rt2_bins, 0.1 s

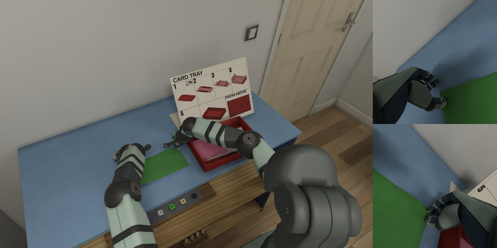R 685 -117 22, -5 5 -100, 98 -21 -6, 13, tips 13 27 104, 18 52 105, 3 52 105, -10 53 102. L 704 121 25, 3 -9 -100, -93 -36 1, 35, tips 12 -16 104, 17 -63 105, 4 -63 105, -11 -64 103. Base. Camera 15 195 911, 62 -33 -71, -47 -88 0

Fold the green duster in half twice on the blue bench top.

0 129 129 128 126 125 135 180 128 126 128 128 131 128 128 131 128 128 131 128 128 128 128 128 128 128 143 128 128 128 128 128 128 128 128 128 128 128 128 128 128 128
